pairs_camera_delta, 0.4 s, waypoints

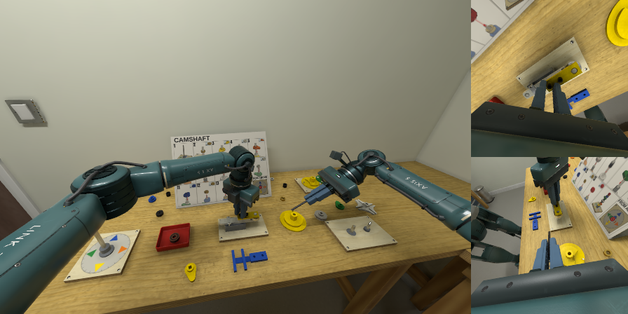R 237 135 500, -81 57 15, -15 -45 88, 4. L 16 190 536, 0 89 46, 78 28 -56, 15. Base. Camera 1315, 0 -89 -46

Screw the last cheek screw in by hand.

R: position x=+0 y=+1 z=+0 grip=-4 | L: position x=-1 y=+1 z=+0 rotation rx=+0.1 ry=-4.9 rz=-2.5 | base forward=+0 left=+0 turn_left=+0.0
